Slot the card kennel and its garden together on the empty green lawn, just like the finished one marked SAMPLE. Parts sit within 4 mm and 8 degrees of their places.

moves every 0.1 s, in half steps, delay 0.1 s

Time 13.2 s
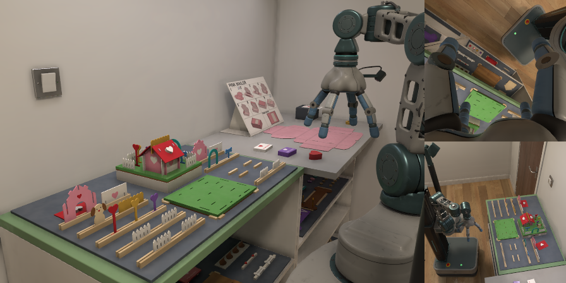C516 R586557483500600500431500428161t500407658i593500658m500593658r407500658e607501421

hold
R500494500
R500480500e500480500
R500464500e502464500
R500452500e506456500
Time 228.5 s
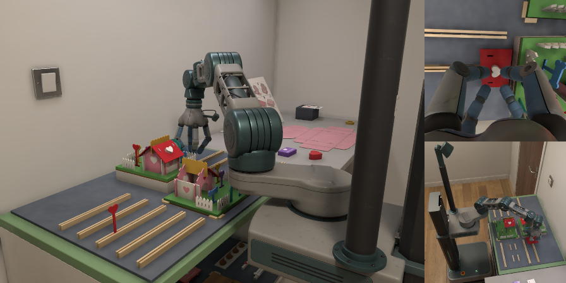C516 R481599568495600493403494479034t500474657i526500658m500526657r474500658e507520505

hold
hold
R504516501
R506530500
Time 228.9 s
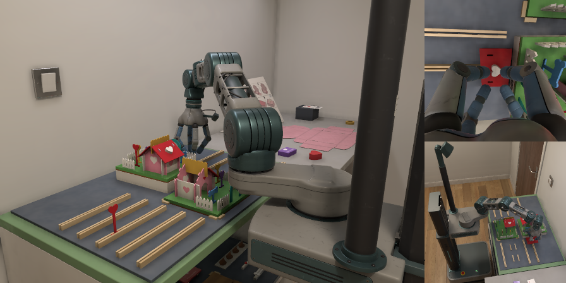C516 R481600568495600494403494478034t500474657i526500658m500526657r474500658e507521506

R504534499
R499528496
R497522497
R498516499
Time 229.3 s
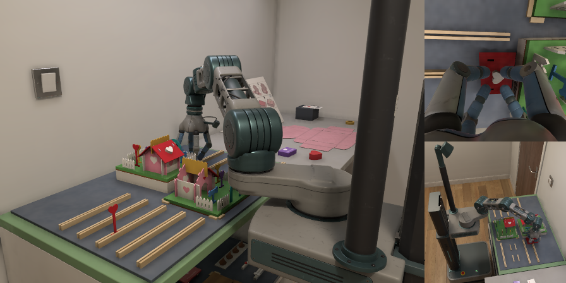C516 R481606567495600493403494478034t500474657i526500658m500526657r474500658e507523506

hold
hold
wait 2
R500500498t500505500i494500500m500495500r506500500
hold
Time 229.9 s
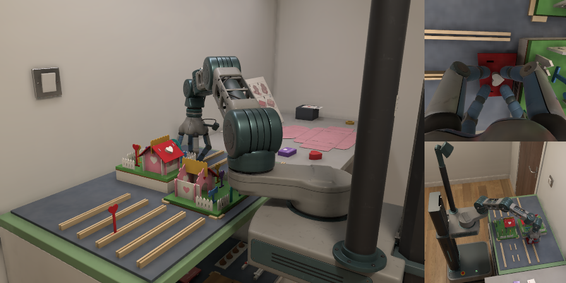C516 R481607567495600493403494478033t500474657i526500658m500526657r474500658e507523506

R500500498t500505500i494500500m500495500r506500500
Rt500505500i494500500m500495500r506500500
Rt500505500i494500500m500495500r506500500
Rt500505500i499500499m500495500r501500499
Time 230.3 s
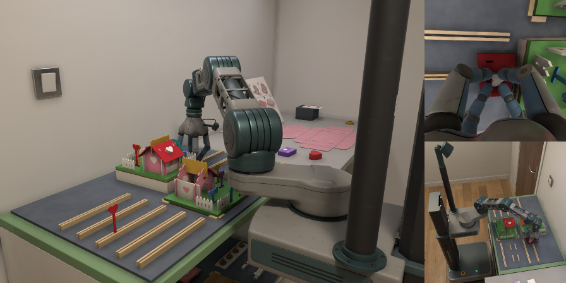C516 R481607567495600494403494479020t500481658i519500658m500520658r481500658e507523506

Rt500505497i490500495m500492496r510500495
Rt500505497i489500495r511500495
Ri491500496
Rr507500497
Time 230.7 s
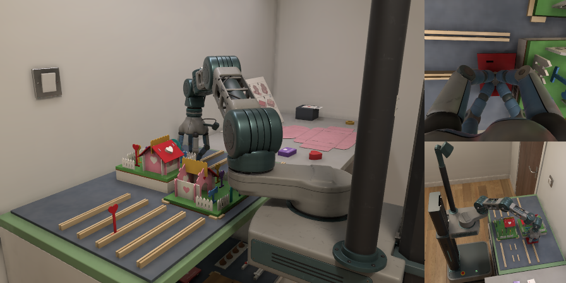C516 R481607567495600494403494479011t500485656i513500656m500515655r486500656e507523506

Ri495500498m500497499r505500498
Rt500502499i494500497m500495498r506500497
Rt500503499i493500497r507500497
R498500500i492500496m500493497r508500496
R500496500t500504498i490500495m500492496r509500495
R500490502i489500494m500491495r510500494
R503484503t500504498i488500494m500490495r511500494
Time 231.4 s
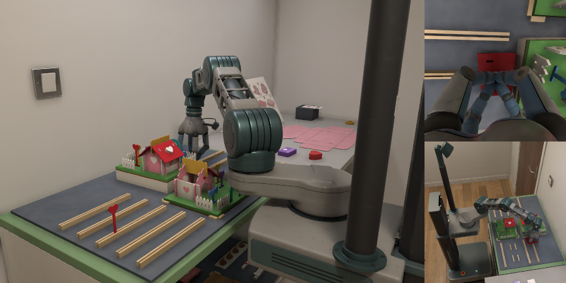C516 R481606567495600493403494478007t500488655i513500656m500514655r488500656e507522506

R503488503t500505497i487500493m500489494r513500493
Rt500506496i486500492m500488493r514500492
R500500500t500507496i485500491m500487492r515500491
Ri484500491m500486492r516500491
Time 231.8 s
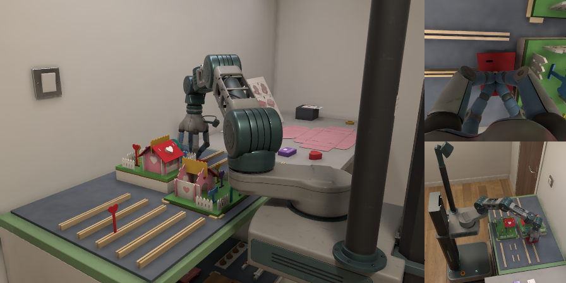C516 R481604567495600493403494478007t500488655i513500656m500513655r488500655e507522506

R500498500t500508496i483500490m500485491r517500490
R507488502t500509495i482500489m500484490r518500489
R516474504t500510494i480500488m500482489r519500488
R528458503i479500487r520500487
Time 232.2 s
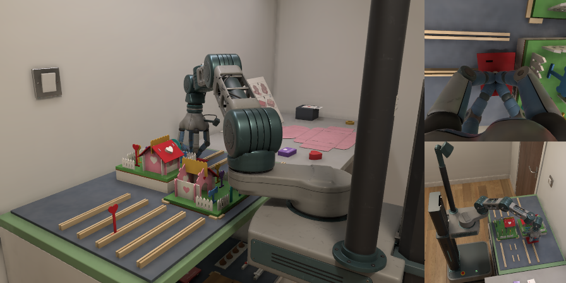C516 R482603568495600494403494478007t500488655i513500656m500513655r488500655e507521506

R535444499t500511493i478500486m500480487r521500486
R546430486
R552422470t500513493i476500485m500478486r523500485
R552420452498502500500t500513492i475500484m500477485r524500484
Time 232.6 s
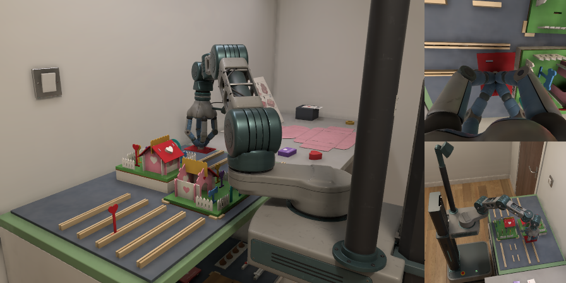C516 R492588565495600494402494479007t500488655i513500656m500513655r488500656e513512500

R546422439t500514492i474500483m500476484r525500483
R537426427t500515491i473500481m500475483r526500482
R526432417i472500481r527500481
R513440408t500516490i471500480m500473482r528500480
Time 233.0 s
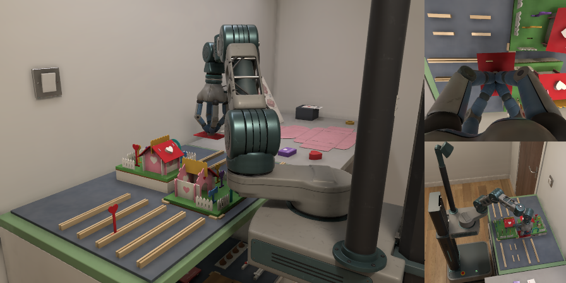C516 R500574553494600494402493480007t500488655i513500656m500513655r488500656e517503489

R506448403500500498500t500517490i471500479m500473481r529500479
R494456398503500495500t500518489i470500478m500472480r530500478e493476386
R485466394508500492500i469500477m500471479r531500477e487480375
R477474394517500485500t500519488i468500476m500470478r532500476
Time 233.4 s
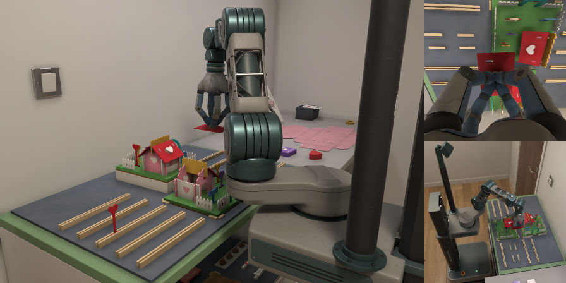C516 R500563529497600498402496479007t500488655i513500656m500513655r488500656e517493461

R474482399524502481500t500519487i467500475m500469477r533500475
R465492397531502476500t500520487i466500474m500468476r534500474
R457502396538500472500t500521486i465500473m500467475r535500473
R449516397540500469500i465500472m500466474r535500472
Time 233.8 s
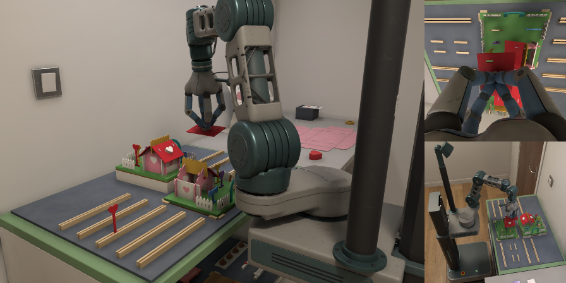C516 R493561509511598519403514482006t500488655i512500656m500513655r488500656e516489433

R446528400538500470500t500522485i464500471m500466473r536500471
R444544409533500475500i463500469m500465471r537500469
R444556417528500480500t500523484m500464471
R452570432521500484500t500524483i462500467m500463469r538500467
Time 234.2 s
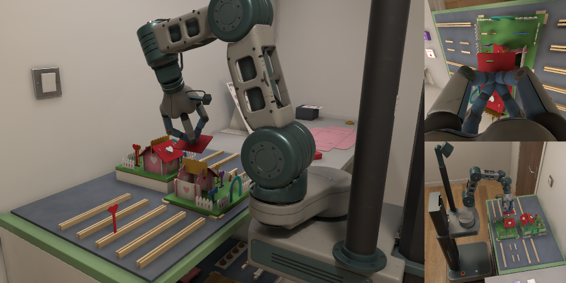C516 R482569490527587542407535488006t500488654i512500656m500513655r488500656e511491421

R460580448514500490500e451538478
R479576476507500494500e465532491
R503562505
R514544521
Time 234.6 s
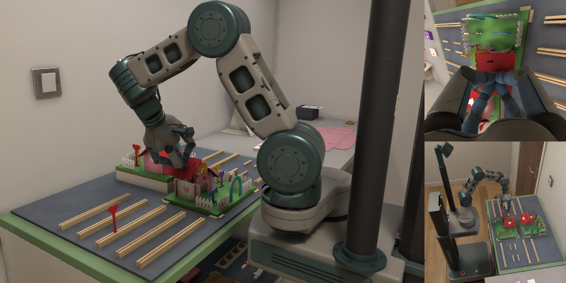C516 R478584484532582548409541491006t500488654i512500656m500513655r488500656e503497419

R514530521
R507514511500500502500
hold
R500500500
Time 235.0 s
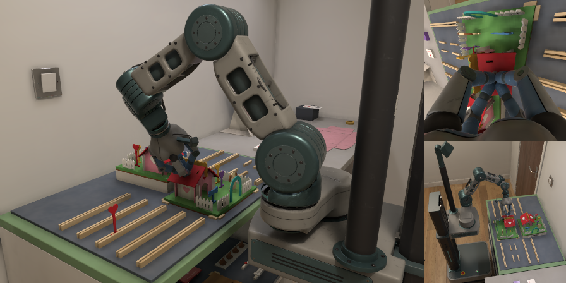C516 R479588487532582547409540491006t500488654i512500656m500513655r488500656e502498421

hold
hold
R501502504502500500500
R501504506506500499500
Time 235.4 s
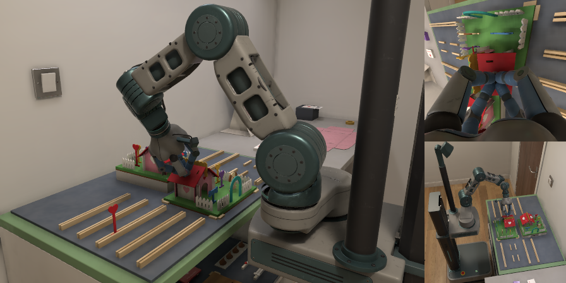C516 R479588488532582548409540491007t500488654i512500656m500513655r488500656e502498421

R501506506
R501508504
R503506505
R503506505
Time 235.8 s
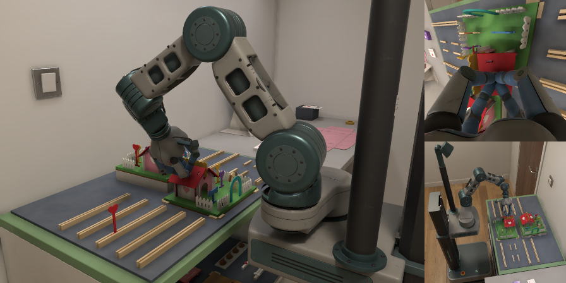C516 R480590489532581550409541492007t500488654i512500656m500513655r488500656e501498421

R503506503
R503506503
hold
hold
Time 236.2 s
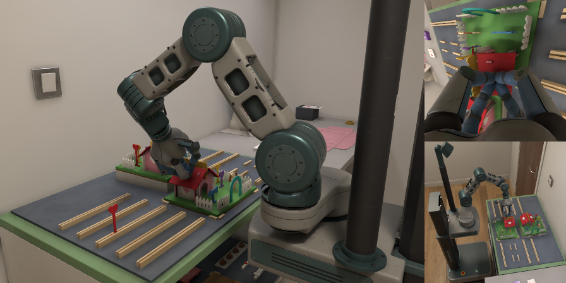C516 R480591489532581550409541492007t500488654i512500656m500513655r488500656e501499422

hold
Ri461500467r539500467
Rt500518488i468500475m500469477r532500475
Rt500504497i488500491m500488492r512500491
Rt500491502i507500500m500506501r493500500
Rt500488503i512500502m500511502r488500502
Rt500487504i514500503m500513503r486500503
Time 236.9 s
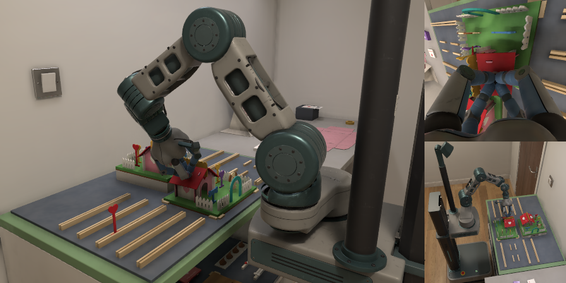C516 R480591489532581550409541492017t500481656i517500655m500517656r483500655e501499422

Rt500495502i508500502m500507502r492500502
Ri502500501r498500501
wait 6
R500498498
R494488491
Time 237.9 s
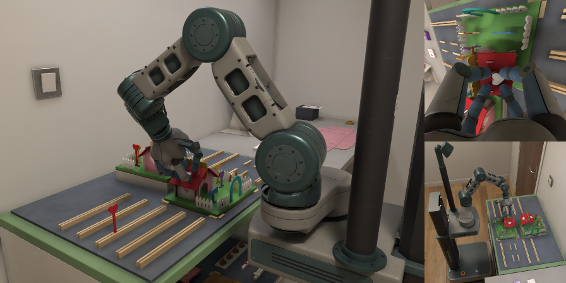C516 R480591489532581550409541492030t500476658i524500658m500524657r476500658e501499422

R487476483
R477468469496508509500
R469464458490518519500
R463468454483526529500
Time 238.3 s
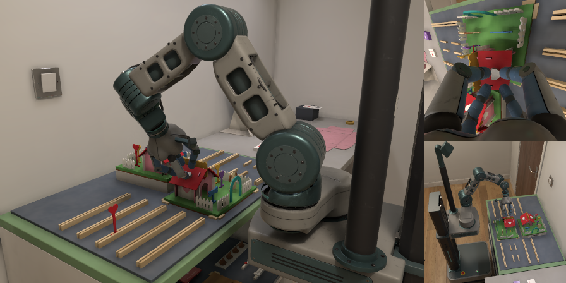C516 R477585484530583547407536495030t500476658i524500658m500524657r476500658e504496419

R462476456476532535500
R465482461472538536500
R468484463472542534500
R468488463471544532500
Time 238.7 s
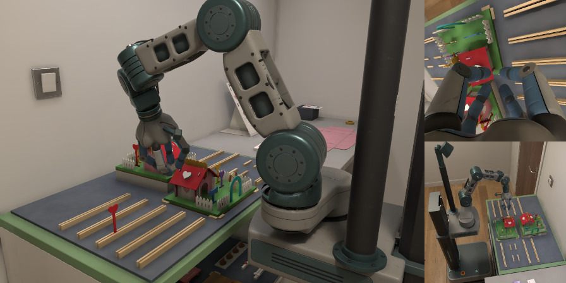C516 R469581474517595526402514515030t500476658i524500658m500524657r476500658e510493419

R468490463473546530500
R467492461475550525500
R464494456478556520500
R458496451485562514500
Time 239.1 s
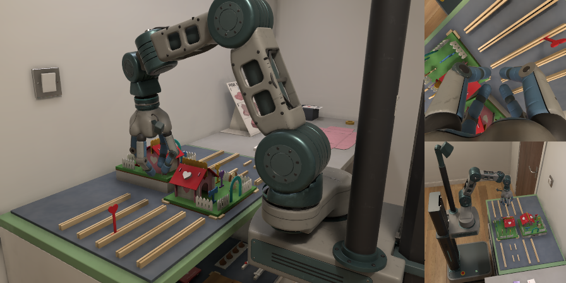C516 R461579465504600506412501547030t500476658i524500658m500524657r476500658e514492421

R453500446492566508500e492510494
R448506441497568505500e482518488
R447514437499570502500e476512488
R444530436499566502500e472516487
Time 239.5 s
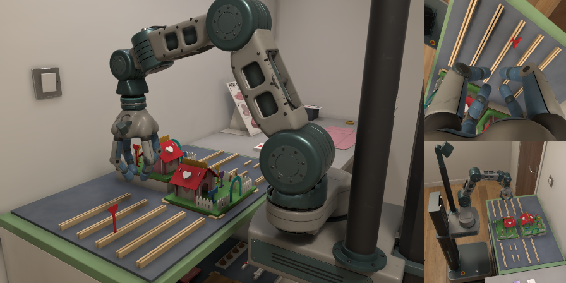C516 R451579453500600501444500583030t500476658i524500658m500524657r476500658e510495419

R445546440500562502500
R461556454500542500500
R479558476499520502500
R495550495499508502500
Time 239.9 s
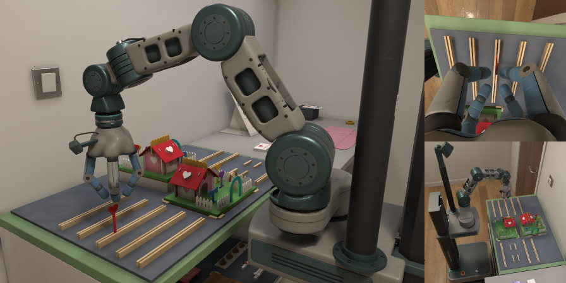C516 R441589442501600501479499598030t500476658i524500658m500524657r476500658e503499417

R500534500
R500520500
hold
hold
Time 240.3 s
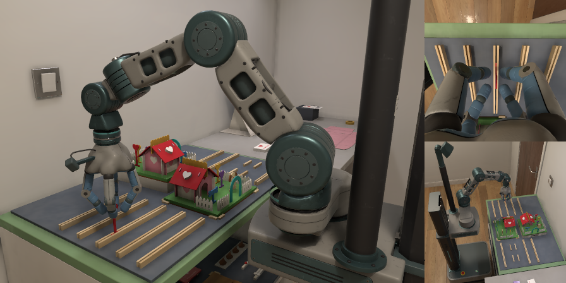C516 R441596442500600500481500598030t500476658i524500658m500524657r476500658e502500418

hold
R498500500
hold
R499498502
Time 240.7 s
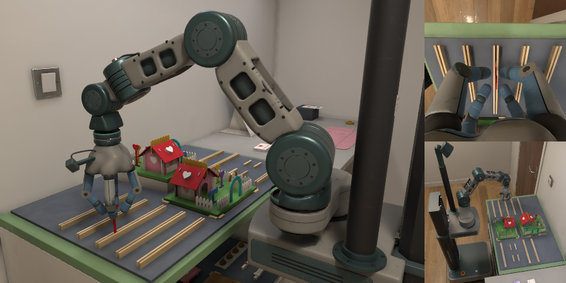C516 R441596442500600500481500598030t500476658i524500658m500524657r476500658e502500418

hold
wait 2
Rt500506500i494500500m500495500r506500500
R500500500
Rt500506500i494500500m500495500r506500500
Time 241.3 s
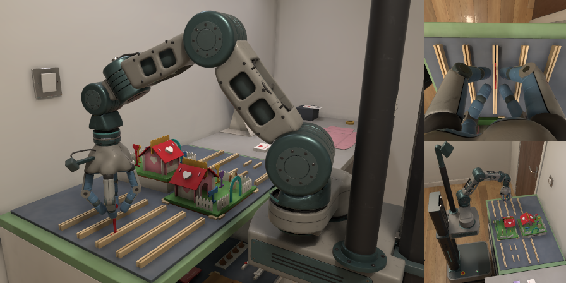C516 R441596442500600500481500598027t500477658i523500658m500523658r477500658e502500418

Rt500506500i494500500m500495500r506500500
Rt500506500i494500500m500495500r506500500
Rt500506500i494500500m500495500r506500500
Rt500506500i494500500m500495500r506500500
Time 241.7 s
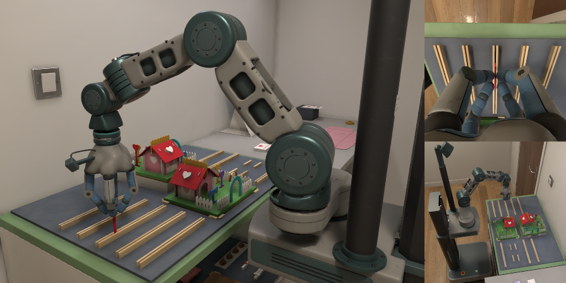C516 R440596442500600500481500598011t500486658i515500658m500516658r486500658e502500418

Rt500501499i499500499m500494500r501500499
R500500500t500506496i491500495m500492496r509500495
R500498500t500512493i483500490m500485491r516500490
R500488500t500516491i477500486m500480487r522500486
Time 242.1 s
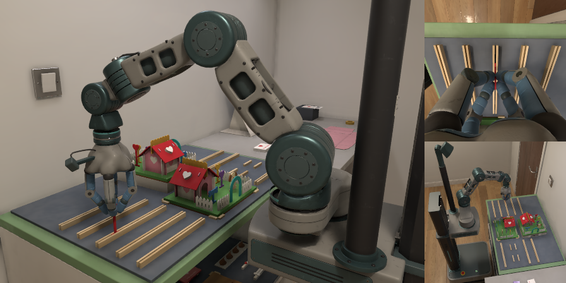C516 R440595442500600500481500598007t500488658i513500658m500513658r487500658e502500418

R500472500m500481488r521500487
R500458502t500514492
R503444503r520500488
R509428512i479500487
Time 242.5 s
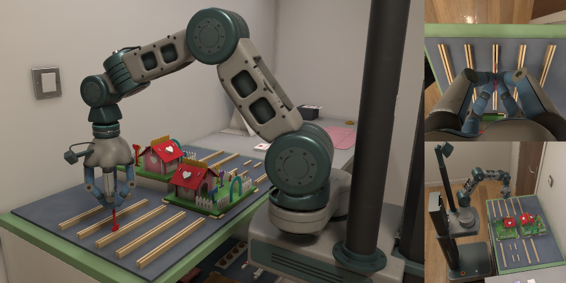C516 R440590442500600500481499598004t500489657i512500657m500512657r489500657e503499417

R519410526
R532404545
R543410563
R553422577
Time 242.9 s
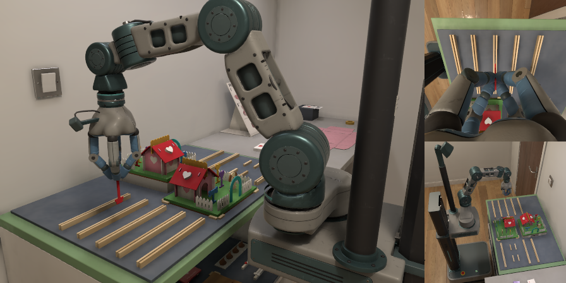C516 R446570449499600501481499598004t500489657i512500657m500512657r489500657e511493418

R562438587
R566452595
R569466600e511502528
R570478602e508504531
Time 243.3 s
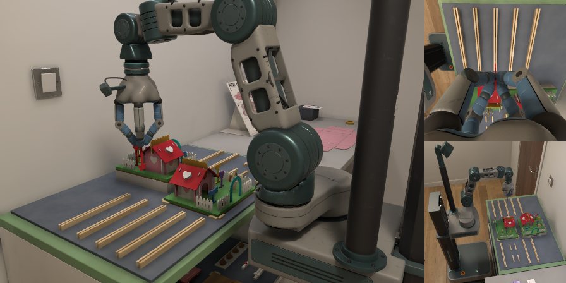C516 R459557468499600500481500598004t500489657i512500657m500512657r489500657e516490424

R573490599
R572502603
R570512602
R569524600
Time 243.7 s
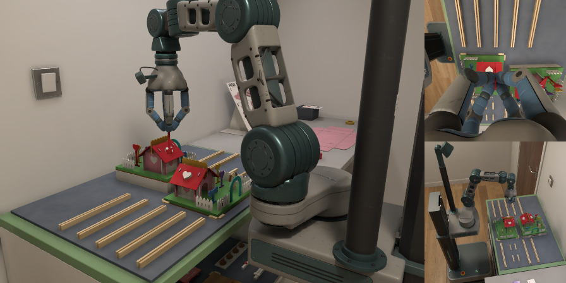C516 R472556487499600500481500598004t500489657i512500657m500512657r489500657e517490430

R568536596
R563550591
R559566584i479499487r519499488
R549580572i479499487r519499488
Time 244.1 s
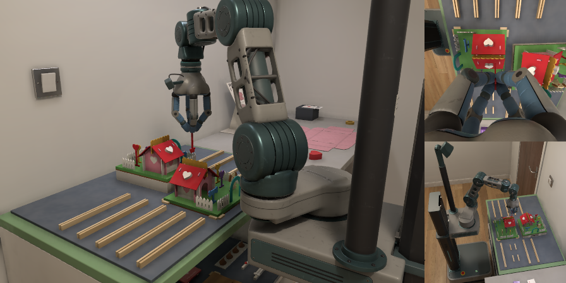C516 R488565510500600500481500598004t500489657i512500657m500512657r489500657e516493445

R537590555i479499487r519499488e498528550
R524584535i479499488r519499489e499528537
R513570517i479499488r519499489
R504552507i479499487r519499488
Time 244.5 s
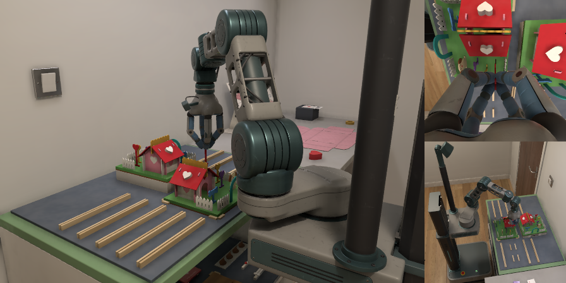C516 R495582520500600500481500598004t500489657i512500657m500512657r489500657e515498454

R498538500i479498487r519498488
R498522499i479498487r519498488
R500510498i479498487r519498488
R500502500i479498487r519498489
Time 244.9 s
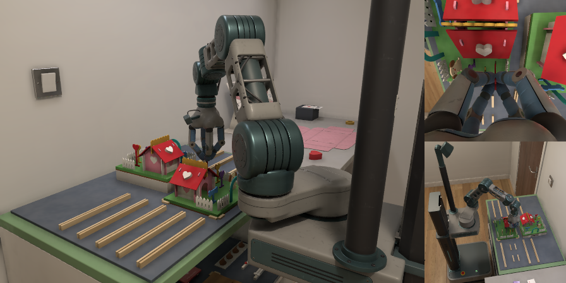C516 R495589521500600500481500598004t500489657i512500657m500512657r489500657e515499456

Ri479498487r519498489
Ri479498487r519498489
R500502500500502500500i479498487r519498488
R500506500i479498487r519498488
R500510500499502502500i479498487r519498489
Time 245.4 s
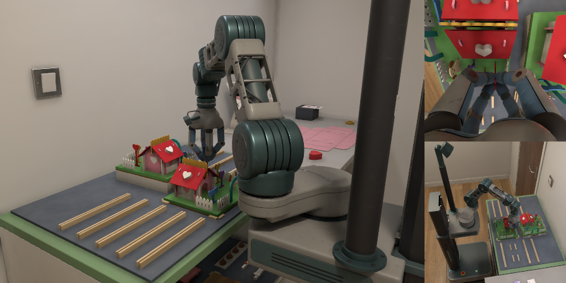C516 R495590521500600500481500598004t500489657i512500657m500512657r489500657e515500456

R500510500i479498487r519498489
R500510500i479498487r519498489
R500510500i479498487r519498489
R500510500i479498487r519498489
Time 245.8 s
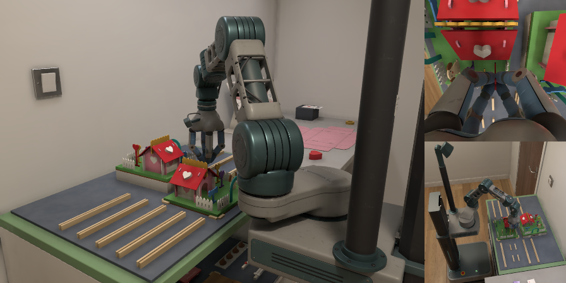C516 R495592521499600500482500598004t500489657i512500657m500512657r489500657e515500457

R500510500i479498487r519498489
R500512500i479498487r519498489
R500512500i479498487r519498489
R500508500i479497487r519497489
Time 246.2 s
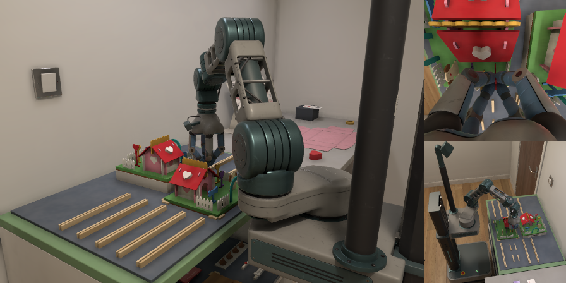C516 R495595520499600500482500598004t500489657i512500657m500512657r489500657e515501457

Ri479497487r519497489
Ri479497487m501482488r519497489
Ri479497487m501482488r519497489
Ri479497487r519497489
R500500500i479497487m501482489r519497489
Ri479497487m501482489r519497489
Ri479497487m501482489r519497489
Ri479497487m501482489r519497489
